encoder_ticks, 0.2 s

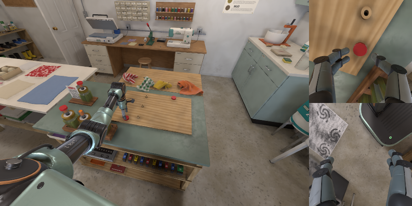R joints -41 8 86 5 -56 -50, 51 -300 639, -18 -4 -98, 61 78 -14, 126, tips 0 -75 146, 12 74 147, -12 74 147. L joints 41 22 51 17 -94 19, 591 442 922, -1 0 -100, -85 -53 1, 51, tips 0 35 145, 12 -34 146, -12 -34 146. Torso joints 822. Base. Camera 129 31 1588, 67 26 -69, 37 -93 0
1586,2140,3031,2110,1410,1476,126,0,-75,146,12,74,147,-12,74,147,2509,2300,2631,2239,977,2259,51,0,35,145,12,-34,146,-12,-34,146,822,0,0,2048

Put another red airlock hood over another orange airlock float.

1586,2141,3031,2111,1411,1476,126,0,-75,146,12,74,147,-12,74,147,2509,2291,2580,2232,1033,2255,51,0,35,145,12,-35,146,-12,-33,146,822,0,0,2048
